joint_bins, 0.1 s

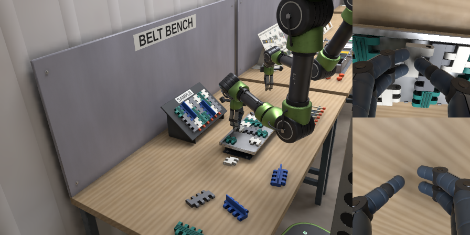R joints 18 21 73 -17 -58 -153, 626 -426 890, 0 -1 -100, -76 65 0, 16, tips 0 -17 145, 12 16 146, -12 16 146. L joints -10 -6 112 36 -88 118, 432 94 919, 0 0 -100, 24 -97 0, 6, tips 0 12 146, 12 -11 147, -12 -10 147. Torso joints 719. Base. Camera -418 1143 1641, 70 -56 -45, -66 -75 -8

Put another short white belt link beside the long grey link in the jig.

128 128 128 128 128 128 33 128 128 128 128 128 128 128 128 128 128 128 127 128 128 126 0 128 128 128 128 128 128 128 128 128 128 128 128 128
